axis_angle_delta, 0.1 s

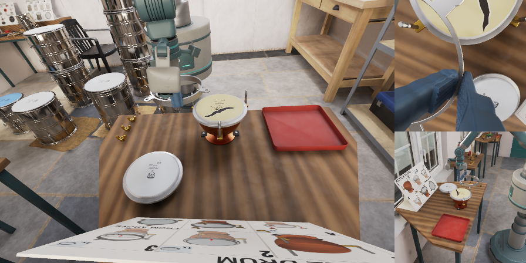R 610 27 184, 1 1 -100, 100 8 1, 5. Base. Camera 1077 107 476, -75 -5 -66, 2 99 -10

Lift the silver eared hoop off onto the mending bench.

position: -1.4 -5.5 0.0; rotation: -0.03 0.06 -1.00 12.7; gripper: 0.0
base: 0.0 0.0 0.0
